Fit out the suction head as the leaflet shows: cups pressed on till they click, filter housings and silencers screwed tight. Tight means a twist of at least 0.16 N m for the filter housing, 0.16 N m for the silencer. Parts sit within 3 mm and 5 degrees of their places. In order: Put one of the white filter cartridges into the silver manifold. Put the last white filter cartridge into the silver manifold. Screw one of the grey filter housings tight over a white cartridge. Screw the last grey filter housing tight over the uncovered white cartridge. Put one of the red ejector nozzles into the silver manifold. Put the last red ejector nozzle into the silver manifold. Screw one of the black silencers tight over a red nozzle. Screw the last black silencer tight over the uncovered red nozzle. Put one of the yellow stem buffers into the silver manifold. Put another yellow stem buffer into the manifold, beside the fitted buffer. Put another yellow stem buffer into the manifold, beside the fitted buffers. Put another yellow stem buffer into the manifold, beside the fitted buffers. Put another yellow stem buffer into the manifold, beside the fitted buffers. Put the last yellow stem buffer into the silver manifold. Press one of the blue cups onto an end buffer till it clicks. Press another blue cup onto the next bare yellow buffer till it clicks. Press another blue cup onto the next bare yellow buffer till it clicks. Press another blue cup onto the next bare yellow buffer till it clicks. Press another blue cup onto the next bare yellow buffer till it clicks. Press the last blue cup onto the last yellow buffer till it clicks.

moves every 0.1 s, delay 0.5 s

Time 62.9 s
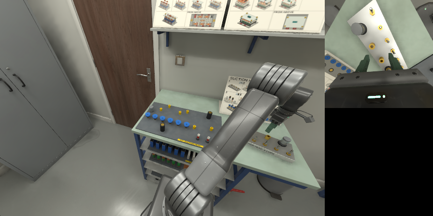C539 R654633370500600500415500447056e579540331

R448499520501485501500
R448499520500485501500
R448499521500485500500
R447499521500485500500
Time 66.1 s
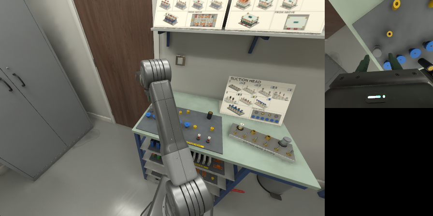C539 R480640442500600499571499429056e494544359

hold
hold
hold
R502499499
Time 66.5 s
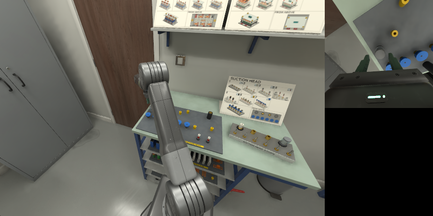C539 R477646444500600500573500432056e491547361

R503499498
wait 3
R501504498
R501510497
R501517498
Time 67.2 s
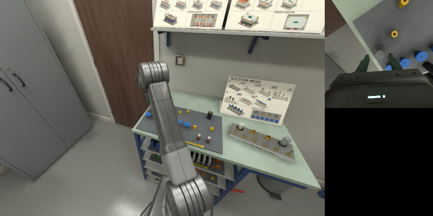C539 R478646444500600500573500432056e492547361

R500520499
R500517499
R500511498
R501505498
hold
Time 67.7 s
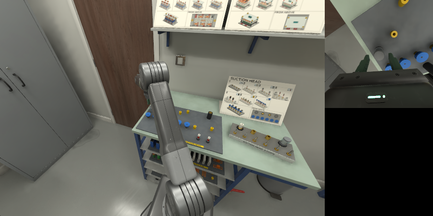C539 R478647443500600500573500432056e492547361

hold
R500498499500499500469
R500499499
hold
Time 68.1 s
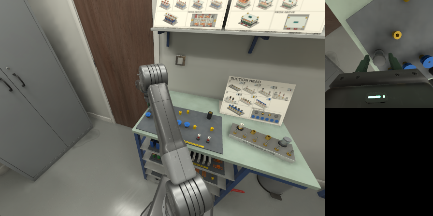C539 R478655443500600500573500432056e491550363

hold
hold
hold
hold
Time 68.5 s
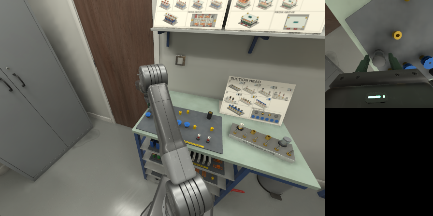C539 R478656443500600500574500432056e491550364

hold
R501491498
R503482498
R509470496500498500500
R516461494500496500500
R528460489500496500500
R538465486500495500500
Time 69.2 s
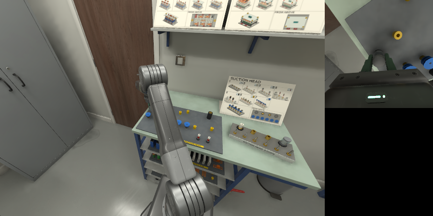C539 R478656443500600500574500432034e491551364

R545473484500495500500
R549481482500495500500
R551488482500495500500
R551492481499495500500
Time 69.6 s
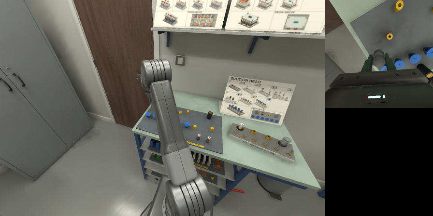C539 R483642441500600500576500435034e494544359

R552496481499496500500
R552498481500496499500
R553498481500495499500
R552499481500495500500
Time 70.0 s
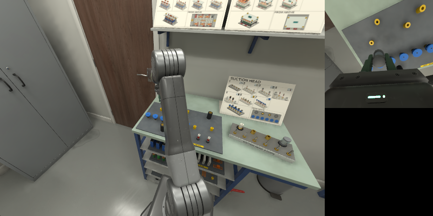C539 R503632435500600501581501441034e504534351

R552499482500495500500
R552499481500495499500
R552499481500495499500
R552499481500495500500
